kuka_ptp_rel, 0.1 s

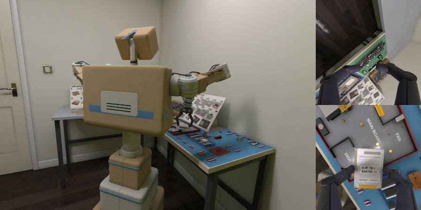R joints 113 36 -120 118 -59 3 -114, 373 -228 62, 9 11 -99, 23 -97 -9, 64, tips 0 -40 146, 0 40 146. L joints 121 61 -107 119 -62 -11 -18, 491 315 213, 62 -17 -77, 77 31 56, 32, tips 0 25 130, 0 -24 130. Torso joints 453. Base. Camera -660 -365 400, 93 31 -19, 32 -95 4

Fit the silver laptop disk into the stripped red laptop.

R: PTP_REL {A1 -0.60, A2 -3.08, A3 0.50, A4 -0.53, A5 0.62, A6 -0.66, A7 -4.92}
R: GRIP(49.1)
L: GRIP(32.2)
